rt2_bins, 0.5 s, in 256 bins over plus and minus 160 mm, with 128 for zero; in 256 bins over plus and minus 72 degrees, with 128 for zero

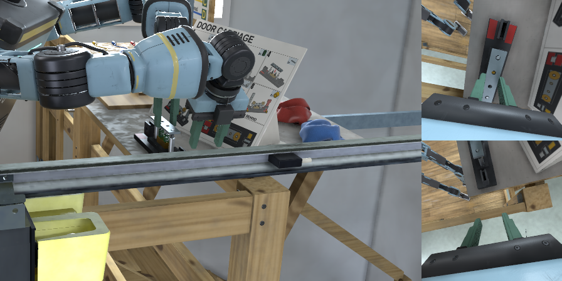R 594 -198 108, -18 33 -93, 88 48 0, 45. L 484 0 81, 0 1 -100, 87 49 0, 27. Base. Camera 674 -1553 555, -5 95 -31, 99 8 8

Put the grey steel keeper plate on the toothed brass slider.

0 128 128 128 128 128 128 150 128 128 122 128 128 128 253 128 128 128
